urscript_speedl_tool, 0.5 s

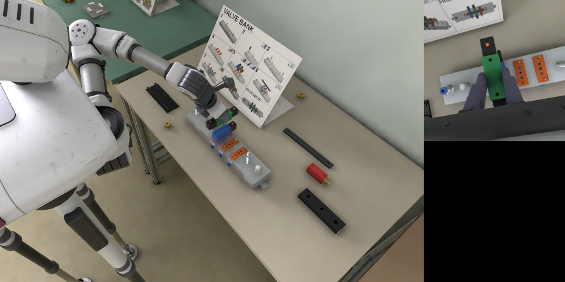R 31 790 694, 38 89 28, 59 0 -81, 25. Base. Camera 937, 0 80 60, 100 0 0

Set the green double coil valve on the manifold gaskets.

speedl(in_tool([-0.055, 0.097, 0.082, 0.02, 0.00, -0.03]), a=5)
rq_move(255)
set_base([0.000, 0.000, 0.000])
